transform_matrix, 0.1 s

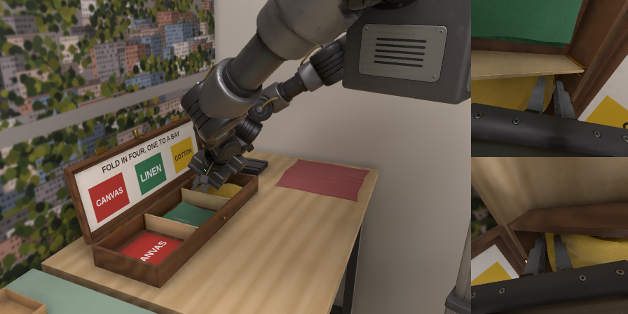R 680 -36 32, 44 29 -85, -83 -23 -51, 16. L 651 50 35, 53 2 -85, 80 31 51, 16. Base. Camera -197 745 553, 66 -66 -35, -71 -70 -1
right matrix: 0.346 -0.826 0.444 0.680 -0.928 -0.234 0.288 -0.036 -0.134 -0.513 -0.848 0.032; gripper: 0.016
left matrix: -0.274 0.800 0.534 0.651 0.949 0.314 0.017 0.050 -0.154 0.512 -0.845 0.035; gripper: 0.016
base: 0.000 0.000 0.000

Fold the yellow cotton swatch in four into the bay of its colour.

right matrix: 0.347 -0.826 0.445 0.673 -0.928 -0.235 0.289 -0.041 -0.134 -0.513 -0.848 0.069
left matrix: -0.274 0.799 0.535 0.638 0.949 0.315 0.016 0.049 -0.156 0.512 -0.845 0.074
